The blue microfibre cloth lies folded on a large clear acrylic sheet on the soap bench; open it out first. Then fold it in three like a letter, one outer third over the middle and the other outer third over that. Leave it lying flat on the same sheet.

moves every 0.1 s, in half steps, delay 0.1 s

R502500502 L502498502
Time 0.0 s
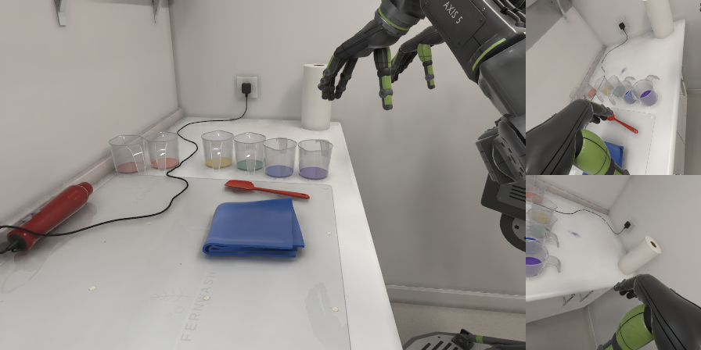C523 R595534483500600500438500579096t515488623i521606624m504606625r487607622l472604602e676487506 L545530413499600501561501421096t515512623i521394624m504394625r487393622l472396602e575524332

hold
R500498502 Li501500500r500511501l500502501
Li502500500m501500500r500542494l502524507
L500498504i502500500m502500500r502563467l506554496
Lr503551448l507561468
Ll505539455
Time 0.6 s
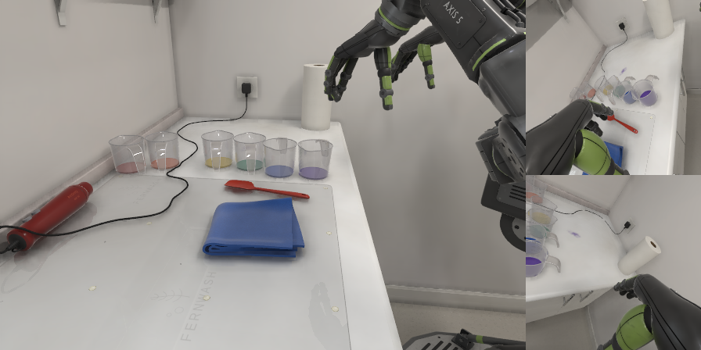C523 R595534483500600500438500579096t515488623i521606624m504606625r487607622l472604602e676487506 L545530413499600501561501421096t515512623i523395624m505394625r488437613l474423609e575524332

Ll501511465
Ll500500486
Lt500499500i501501500m500501500r500499495l500499493
L494508497500496500500t500488501i500515501m500512500
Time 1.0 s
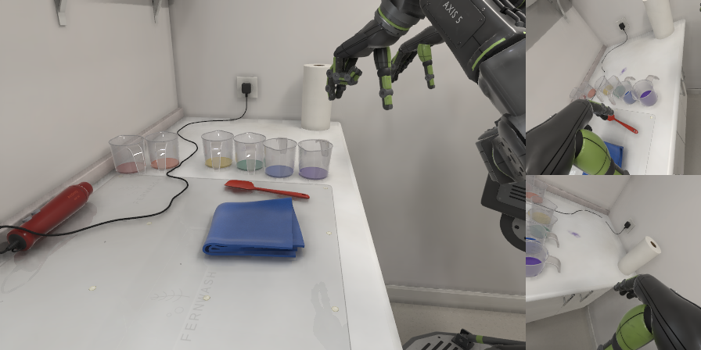C523 R595534483500600500438500579096t515488623i521606624m504606625r487607622l472604602e676487506 L545530413499600501561501421096t515512623i523394624m506394625r490461571l478462563e575524333

L485522491500488500500i500515501
L474534484500478502500t500486501i500513500m500512500
L468544479500472502500t500488500i500511500m500512500
L464548477500472502500t500487500i500512500m500512500
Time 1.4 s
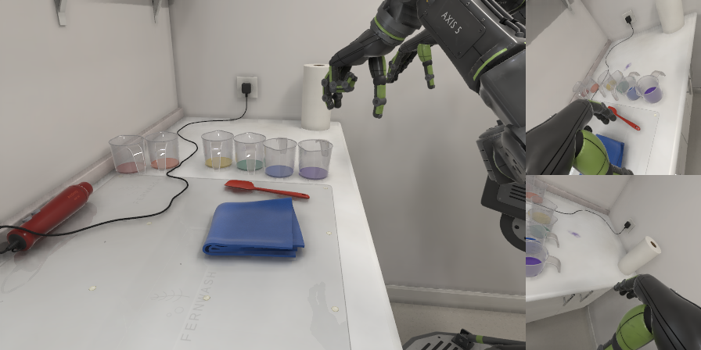C523 R595534483500600500438500579096t515488623i521606624m504606625r487607622l472604602e676487506 L542534411499600501568502427077t515500624i523410625m506406625r490460566l478461559e576526331

L464550477500472502500t500488500i500512500m500512500
L464550477500470502500t500489500i500505500m500511500
L464550479500470502500t500497500i500504500m500505500
L464548479500470504500t500498500m500504500
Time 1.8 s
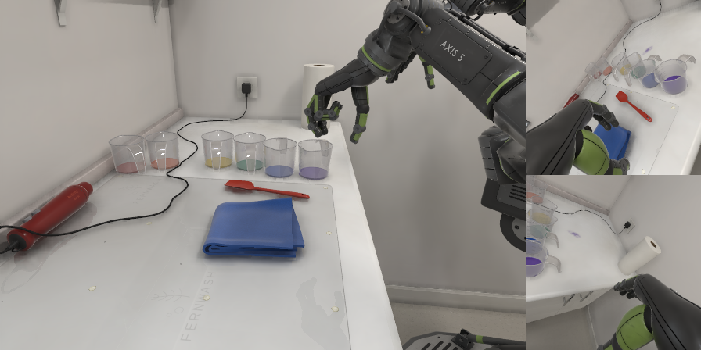C523 R595534483500600500438500579096t515488623i521606624m504606625r487607622l472604602e676487506 L533545405498600502582502443048t515485624i523423625m506421625r490460566l478461559e582529327

L464548477500470504500t500501500i500501500m500501500
L464550477500470502500t500491499i500504500m500505499r500500498l501500499
L464552479500470502500t500499500i500501500m500501500r500500499l501500500
L466554481498470502500t500491499i500505499m500505499r500500499l500500499
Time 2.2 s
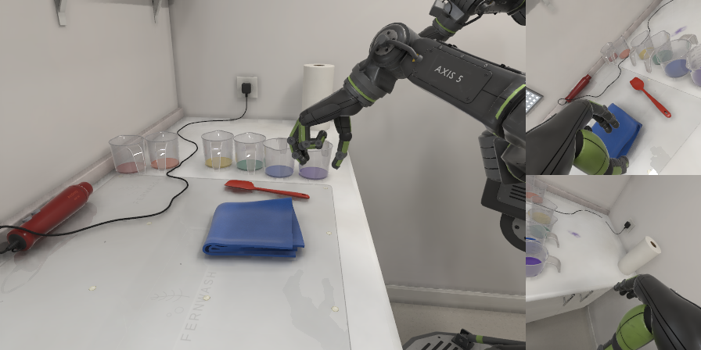C523 R595534483500600500438500579096t515488623i521606624m504606625r487607622l472604602e676487506 L525557400497600502593504463042t515482624i523425625m506425625r490460566l479461559e586529326

L468554481498470502500t500502500i500499500m501499500r500500501l500500501
L470554483498472502500
L473556487500472502500
L477556490500474502500
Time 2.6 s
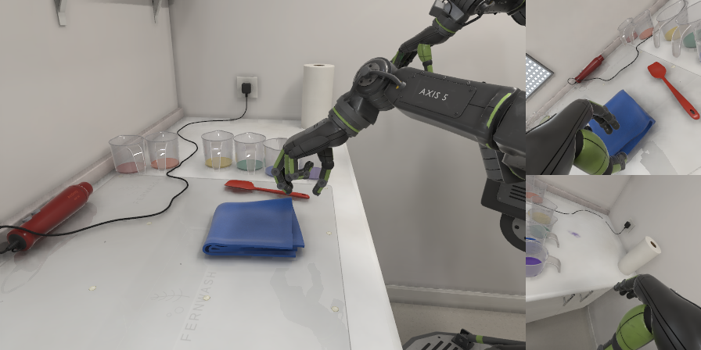C523 R595534483500600500438500579096t515488623i521606624m504606625r487607622l472604602e676487506 L517569395495600501599505484038t515479624i523427625m507427625r490460566l479461559e585527327

L483550494498478502500
L488538497498482502500
L492530497500484500500
L494518499500490500500
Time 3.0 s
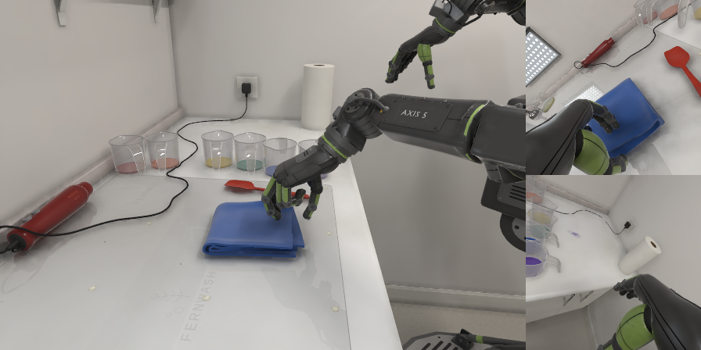C523 R595534483500600500438500579096t515488623i521606624m504606625r487607622l472604602e676487506 L513581393495600500600505503040t515481624i523426625m507426625r490460566l479461560e580527329

L498506500
hold
hold
hold
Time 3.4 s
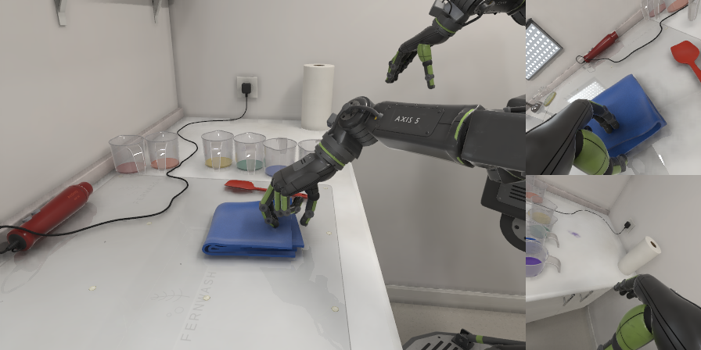C523 R595534483500600500438500579096t515488623i521606624m504606625r487607622l472604602e676487506 L512582393495600500600505506040t515481624i523426625m507426625r490460566l479461560e579527329

hold
hold
L500496504
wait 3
L502502502
L500506502
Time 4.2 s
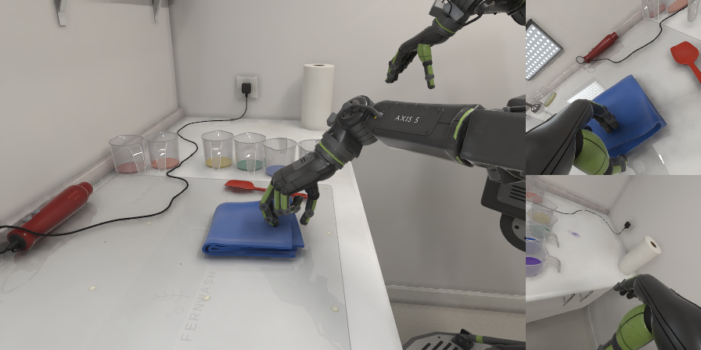C523 R595534483500600500438500579096t515488623i521606624m504606625r487607622l472604602e676487506 L512582393495600500600505506040t515481624i523426625m507426625r490460566l479461560e579527329

L500508502
L498510502
L498510502
L502496502m499499501
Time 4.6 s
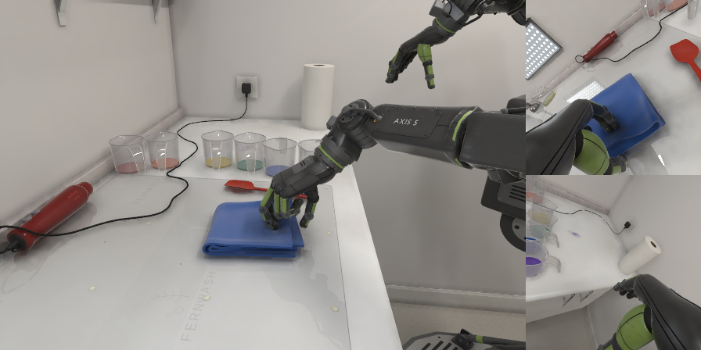C523 R595534483500600500438500579096t515488623i521606624m504606625r487607622l472604602e676487506 L512584393495600500600505505039t515481624i523426625m507426625r490460566l479461560e578527329

Li501499500
Li501499500
L500500502i501499500
hold
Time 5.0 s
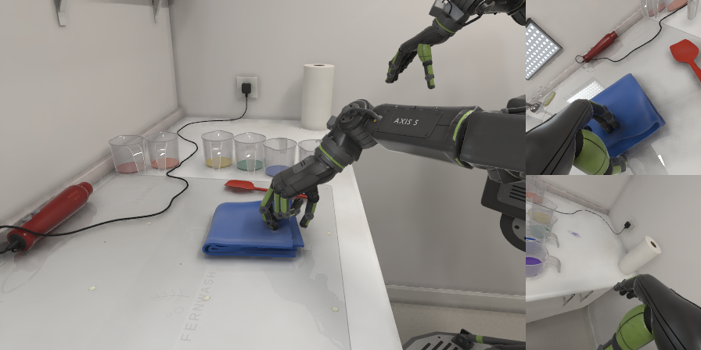C523 R595534483500600500438500579096t515488623i521606624m504606625r487607622l472604602e676487506 L512584393495600500600505505040t515481624i524425625m506425625r490460566l479461560e579527329

hold
L498498502t500496500i500504500m500505500
L494498503i500505500
L494500501t500496500m500505500
L494500503t500497500i500505500m500505500
L496498502t500497500i500504500m500505500
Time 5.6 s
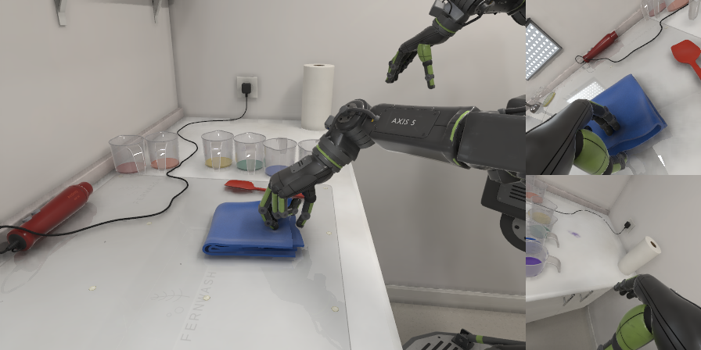C523 R595534483500600500438500579096t515488623i521606624m504606625r487607622l472604602e676487506 L511584393495600500600505505031t515477624i524430625m506431625r490460566l479461560e578527330

L496498500t500497500i500504500m500505500
L494498501t500497500i500504500m500505500
L494496503t500496500i500504500m500505500
L494496503t500496500i500504500m500505500
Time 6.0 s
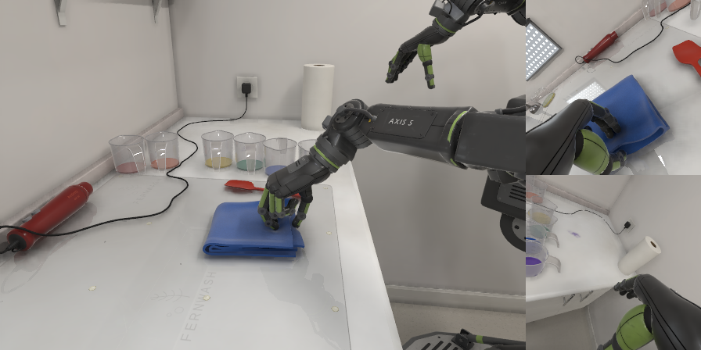C523 R595534483500600500438500579096t515488623i521606624m504606625r487607622l472604602e676487506 L510583393495600500600505505024t515474624i524435625m506436625r490460566l479461560e577527330

L494496501t500501500i500504500m500505500
L494496501i500504500m500506500
L496496502i500504500m500506499
L496496502i500504500m500506499
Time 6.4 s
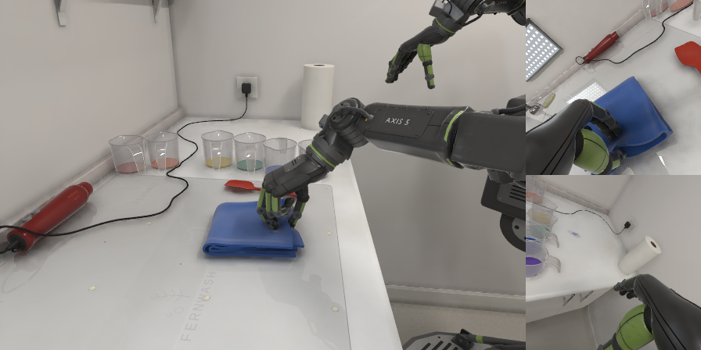C523 R595534483500600500438500579096t515488623i521606624m504606625r487607622l472604602e676487506 L508583393495600500600505505017t515474624i524441625m506443626r490460566l479461560e577527330

L494496503i500504500m500506499
L496496502i500504500m500505500
L498496502i500504500m500504500
L500494502i500504500m500505500
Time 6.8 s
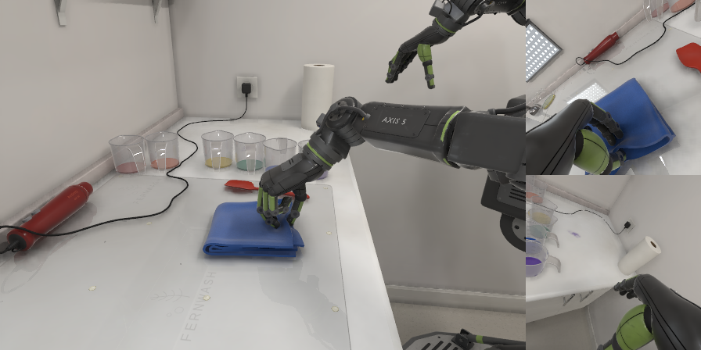C523 R595534483500600500438500579096t515488623i521606624m504606625r487607622l472604602e676487506 L507582393495600500600505505012t515474624i524446625m506449625r490460566l479461560e576528330

L500494502i500504500
L500490502i500505499
L500484502t500497500i500502500
L502478500t500490498i499502499m500503498r500500499l500500499
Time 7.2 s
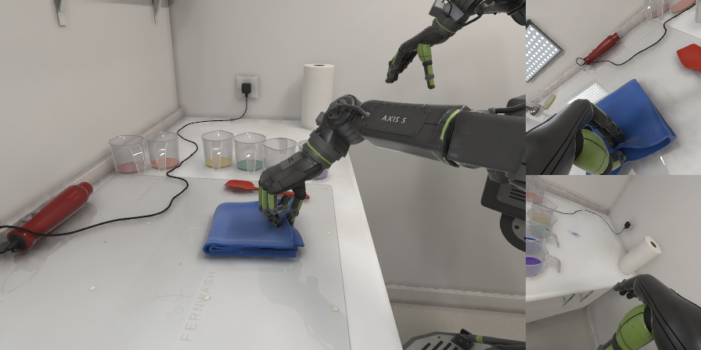C523 R595534483500600500438500579096t515488623i521606624m504606625r487607622l472604602e676487506 L507581393495600500600505505007t515474624i524451625m506453625r490460566l479461560e576528330

L502476500t501483496i498504498m499506497r500500497l500500497
L500480502t501482495i497507497m499508496l501500497
L500486502r500500497
L500492502t501485496r500500497l501499497
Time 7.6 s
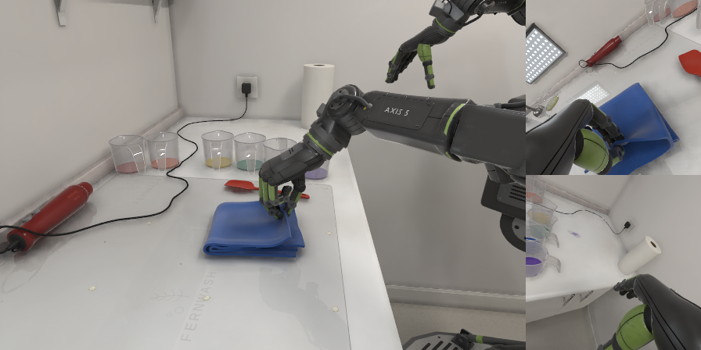C523 R595534483500600500438500579096t515488623i521606624m504606625r487607622l472604602e676487506 L507577393495600500600505505000t515467623i523453624m507455625r490460563l479461557e577527330

Lt501484495i499507497m498507496
Lr500500497
Lt501484495r500500497l500500498
Ll500500498
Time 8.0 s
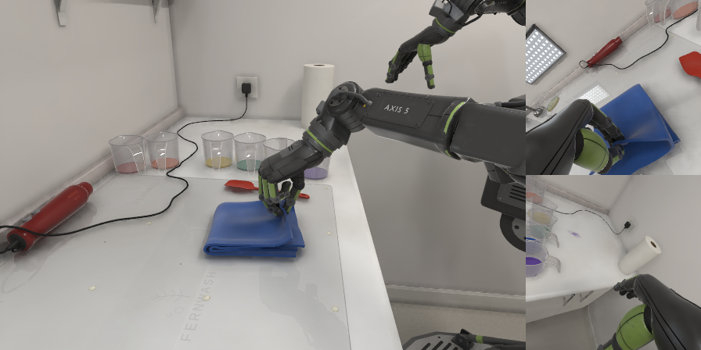C523 R595534483500600500438500579096t515488623i521606624m504606625r487607622l472604602e676487506 L507576393495600500600505505000t516467624i524453624m507454625r490460560l479460554e577527330

Lr500499497
L504500502t501487496i498504499m498504497r500499499
L506502501t500497499i500492502m499492500r500500502l500500502
L508502501500500502500t499510501i501479502m501476502r500501506l500501505
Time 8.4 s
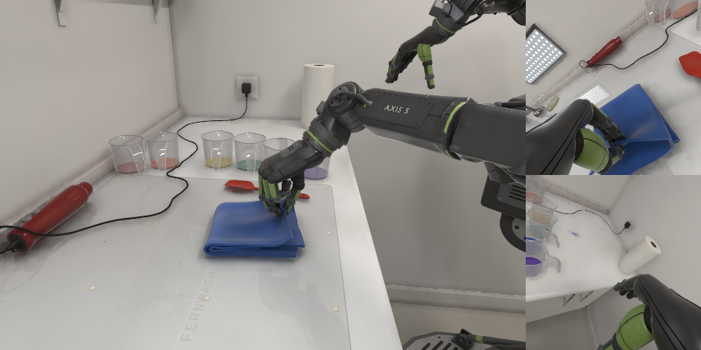C523 R595534483500600500438500579096t515488623i521606624m504606625r487607622l472604602e676487506 L507577393495600500600505505000t516467624i524453624m507454625r491459558l479460552e577527330

L508504501t499515501i500477501m500472502
L508504501500500502500t499515501i500481500m499480500
L508504503i499489499r499500502l500500502
L508504501498500502500t500502500r499500502
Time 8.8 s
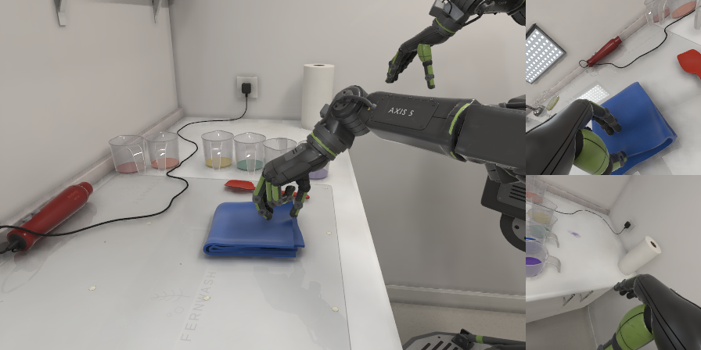C523 R595534483500600500438500579096t515488623i521606624m504606625r487607622l472604602e676487506 L508578393494600500600506505035t515479625i524431626m507427627r491460563l479461557e578527330

L508504501498500502500l500500502
L510504501500500502500r500500502
L508504501500500502500
L508504501
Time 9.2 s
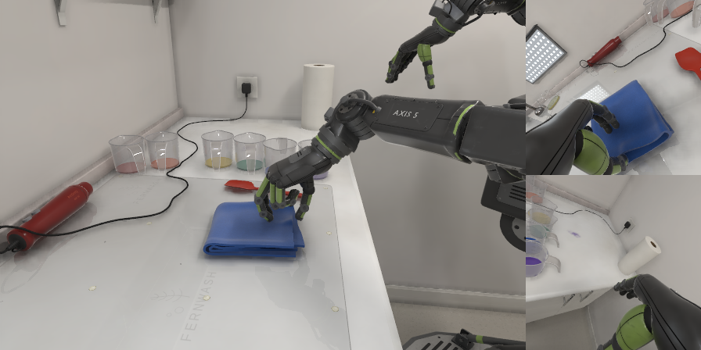C523 R595534483500600500438500579096t515488623i521606624m504606625r487607622l472604602e676487506 L510579392492600500600508505040t515481625i524425625m506425626r490460566l478461559e579526329

L508504503500500502500
L508504503
L508504501500500502500
L506502501
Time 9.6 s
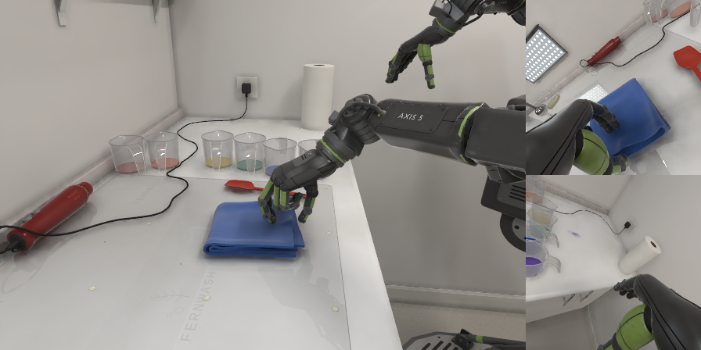C523 R595534483500600500438500579096t515488623i521606624m504606625r487607622l472604602e676487506 L511580393491600500599509505040t515481625i524425625m506425626r490460566l478461560e580526329

L504500502
hold
hold
hold
L500502502
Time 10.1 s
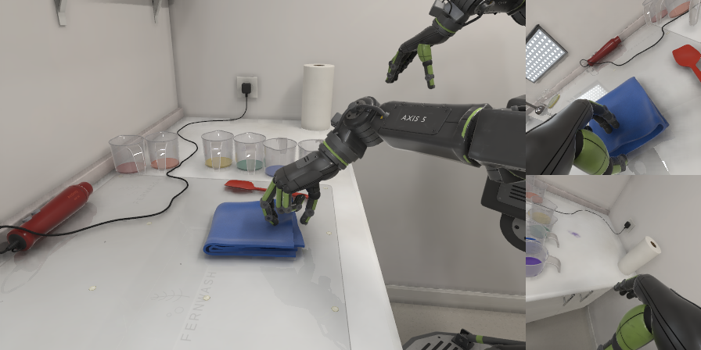C523 R595534483500600500438500579096t515488623i521606624m504606625r487607622l472604602e676487506 L512581392490600500599510505040t515481625i524425625m506425626r490460566l478461560e581526328

L500508502
L500510502498500502500
L500508502
L500508502
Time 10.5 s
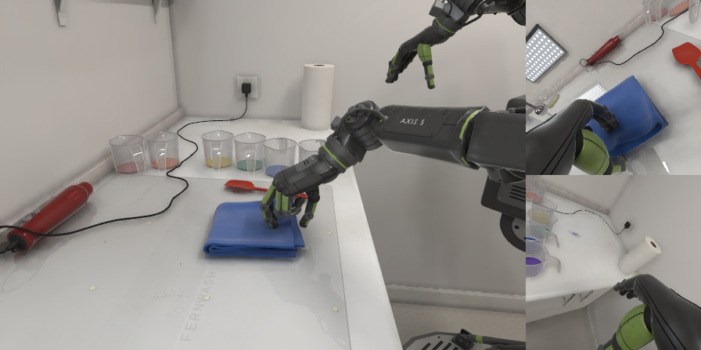C523 R595534483500600500438500579096t515488623i521606624m504606625r487607622l472604602e676487506 L512583392489599499599511505040t515481625i524425625m506425626r490460566l478461560e580526329

L500508502
L502508502m501500500
L502508502
L500498502
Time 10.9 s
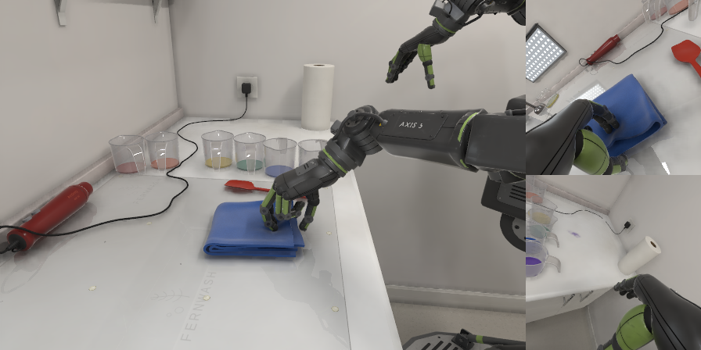C523 R595534483500600500438500579096t515488623i521606624m504606625r487607622l472604602e676487506 L512585392489599499599511506040t515481625i524425625m506425625r490460566l478461560e580527329

hold
hold
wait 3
L498498502t500496500i500503500m500503500
L496498502t500494500i500505500m500505500
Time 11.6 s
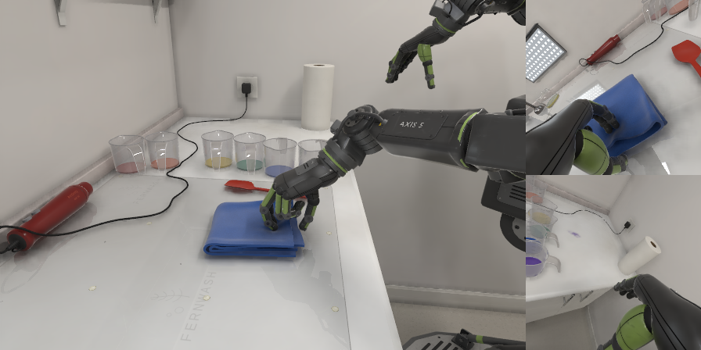C523 R595534483500600500438500579096t515488623i521606624m504606625r487607622l472604602e676487506 L512584392489599499599511505040t515481625i524426625m507426625r490460566l478461560e580527329

L494500503m500505500
L494500503t500495500i500505500m500505500
L496498500t500495500i500505500m500505500
L496498502i500504500m500505500
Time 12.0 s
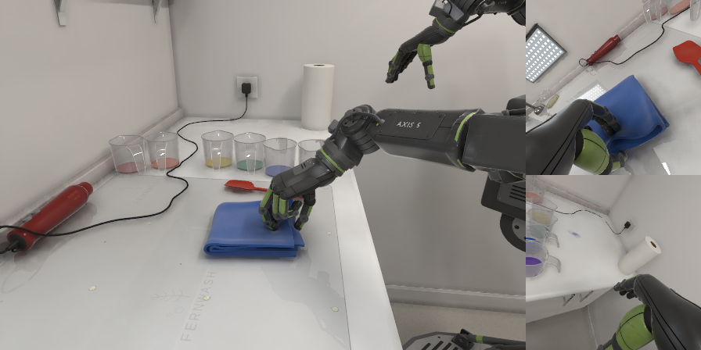C523 R595534483500600500438500579096t515488623i521606624m504606625r487607622l472604602e676487506 L510584392489599499599511505028t515474625i524432625m507432625r490460566l478461560e579527329

L494500503t500495500i500505500m500505500
L494500503t500495500i500505500m500505500
L494498501i500505500m500505500
L496496500t500495500i500505500m500505500
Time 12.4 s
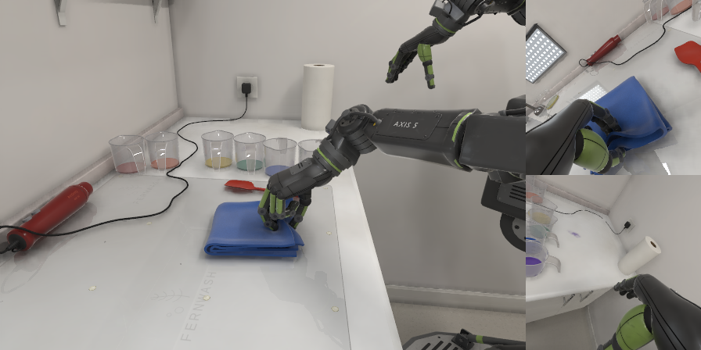C523 R595534483500600500438500579096t515488623i521606624m504606625r487607622l472604602e676487506 L509584392489599499599511505016t515469625i524437625m507437625r490460566l478461560e578527329

L496496502t500495500i500505500m500505500
L494496503t500495500i500505500m500505500
L494496503t500494500i500506500m500506500
L494496503t500493499i500506499m500506499
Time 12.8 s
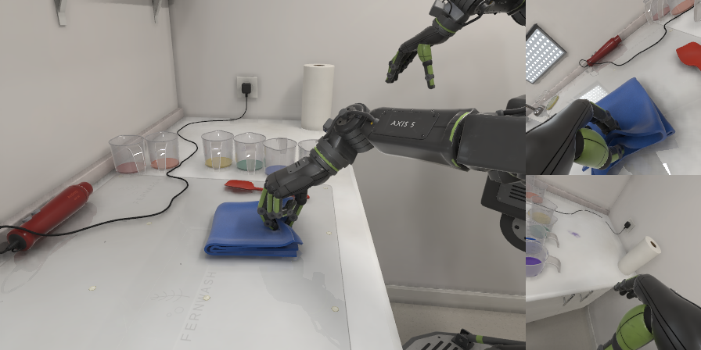C523 R595534483500600500438500579096t515488623i521606624m504606625r487607622l472604602e676487506 L508583392489599499599511505009t515466625i524442626m507442626r490460566l478461560e578527330

L496496502t500491499i500507500m500507500
L498496502t500496498i499507499m499507499
L500496500i499508499m499502499
L500494502t500486497i498505498m499505497r500499499
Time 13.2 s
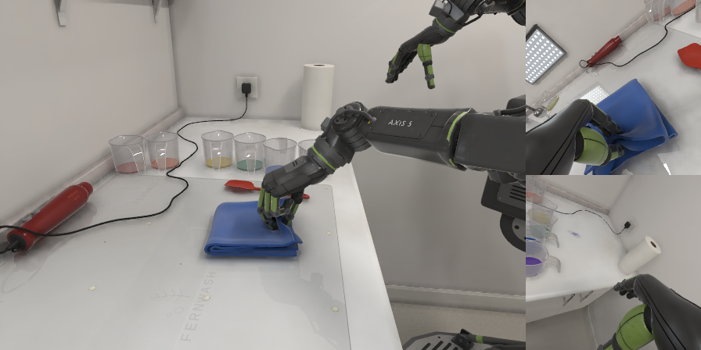C523 R595534483500600500438500579096t515488623i521606624m504606625r487607622l472604602e676487506 L507583392489599499599511505006t515468626i524449626m507446627r490460566l478461560e578527330

L500490502t501478494i498506497m500507496r500499498l501499498
L502484502t502473492i497509496m499511495r500500497
L502478502t502474491i497511496r500500497l501500497
L500476502r500500497l501500497
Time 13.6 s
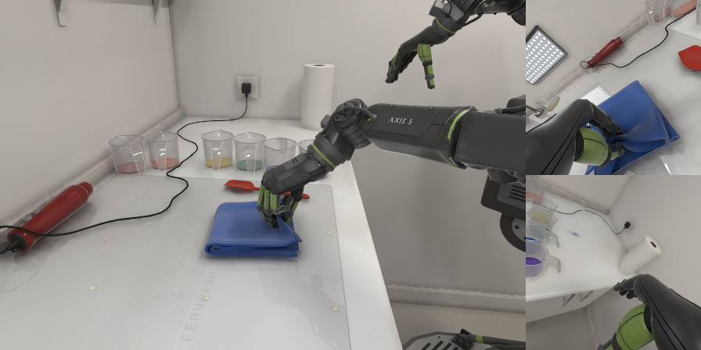C523 R595534483500600500438500579096t515488623i521606624m504606625r487607622l472604602e676487506 L507581392489599499599511505003t515465626i525447626m507446626r490460564l479461558e578527330

L500480502r500500497
L500486502r500500497l500500498
L500492502r500500497l500500498
Ll500500498
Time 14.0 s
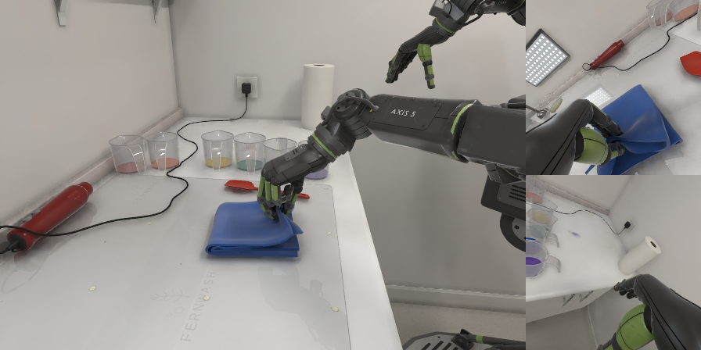C523 R595534483500600500438500579096t515488623i521606624m504606625r487607622l472604602e676487506 L507577392489599499599511505003t515465626i525448626m505446626r490460561l479461555e578526330

Lr500499497l500499498
L502498502l500499498
hold
Lr500499499l500499499
L502498496500506498500
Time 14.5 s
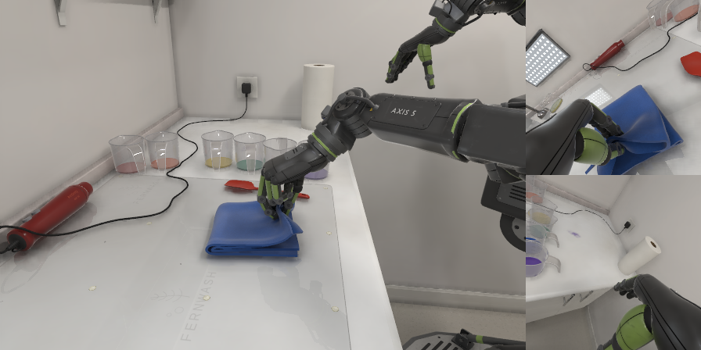C523 R595534483500600500438500579096t515488623i521606624m504606625r487607622l472604602e676487506 L507577392489599499599511505003t515465626i525448626m505446626r490459557l478459552e578526330

L501498486498514498500r499499499l500499499
L500498476496524498500r499499499
L501498468494534499500
L500500462494538499500r500499499
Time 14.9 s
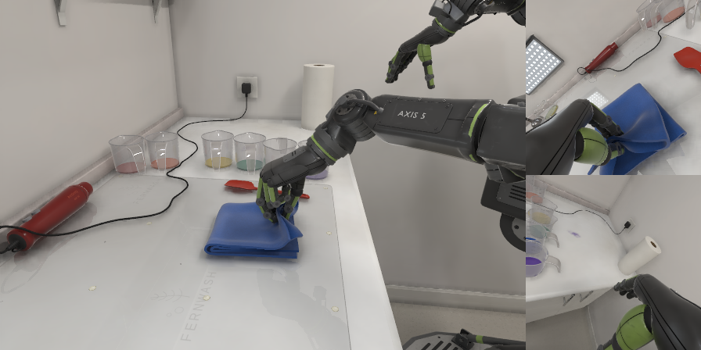C523 R595534483500600500438500579096t515488623i521606624m504606625r487607622l472604602e676487506 L507577387490600498599509488003t515465626i525448626m505446626r490458556l478458551e585526327

L500500462494538499500
L498500464494538499500e533514485
L498500464492538501500e527522485
L498500462492540501500
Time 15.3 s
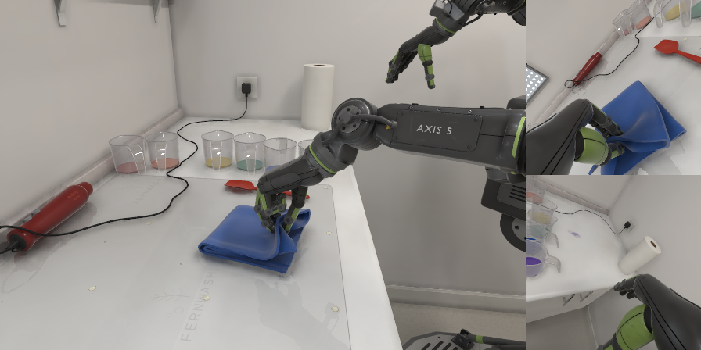C523 R595534483500600500438500579096t515488623i521606624m504606625r487607622l472604602e676487506 L506578379490599496592508461002t516464626i525447626m505447626r490457556l478458551e593528324

L496500462492540501500
L493500465494540503500
L489500465492538503500
L482500464492538503500
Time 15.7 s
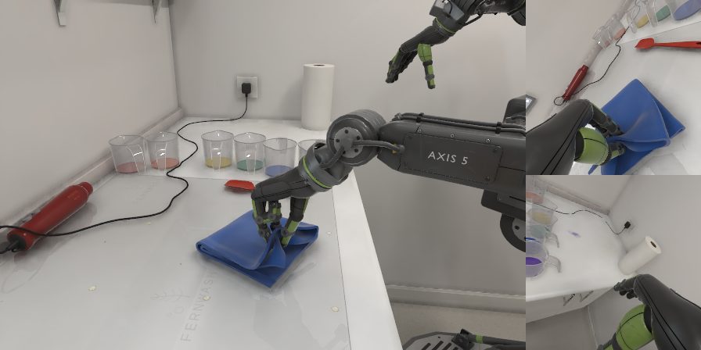C523 R595534483500600500438500579096t515488623i521606624m504606625r487607622l472604602e676487506 L505578371487599495579507439002t517464626i525447626m505447626r490457556l478458551e595533322

L476500462492540505500
L470500463492540505500
L466500463493538507500
L460500464495538507500
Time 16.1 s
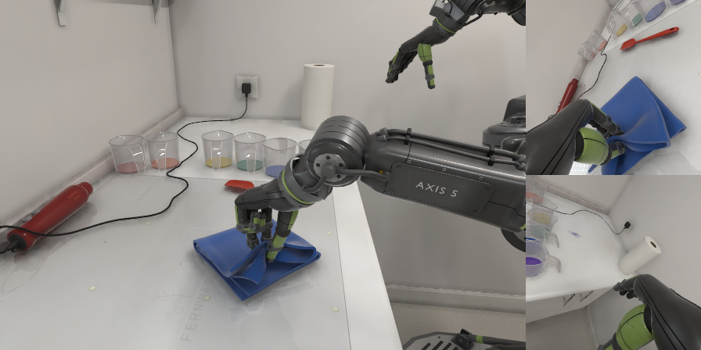C523 R595534483500600500438500579096t515488623i521606624m504606625r487607622l472604602e676487506 L498578361481598494555506417002t517464626i525447626m505447626r490457556l478458551e589542322

L454500462495538509500
L450498463495538509500
L446498461495538509500
L446498461495538511500
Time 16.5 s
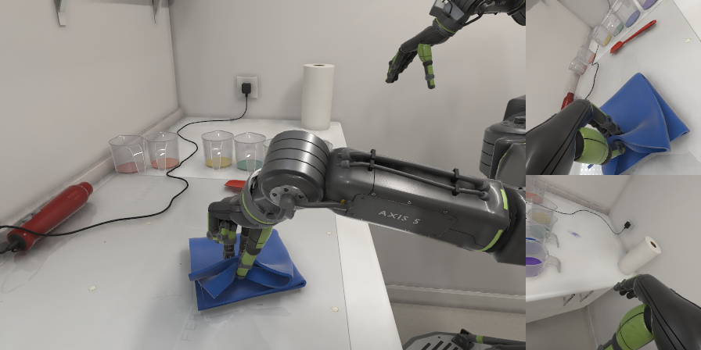C523 R595534483500600500438500579096t515488623i521606624m504606625r487607622l472604602e676487506 L489578353475597497533506406002t518464626i525447626m505447626r490457556l478458551e580546325

L446498461495536511500
L450496465497532508500
L459494470497528508500
L474500482499520506500
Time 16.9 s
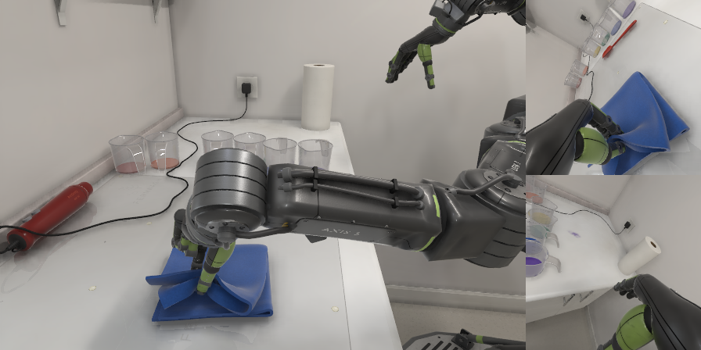C523 R595534483500600500438500579096t515488623i521606624m504606625r487607622l472604602e676487506 L476578344467594504505505400002t518464626i525447627m505448626r490457556l478458551e559548338

L491502495
L500500498498502500500
hold
hold
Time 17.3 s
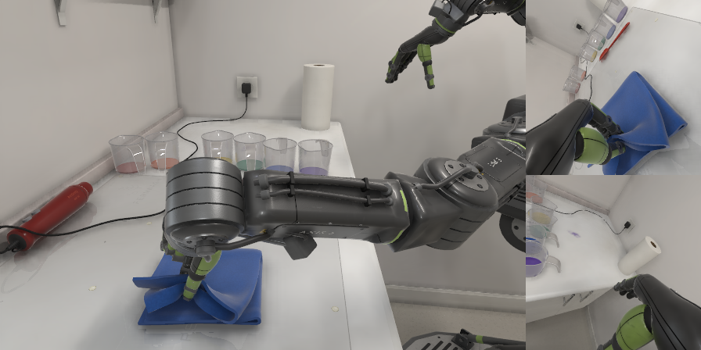C523 R595534483500600500438500579096t515488623i521606624m504606625r487607622l472604602e676487506 L474579343466594505500505400002t518464626i525447627m505448626r490457556l478458551e554547343

hold
hold
L503478512
L504456524
L505436534
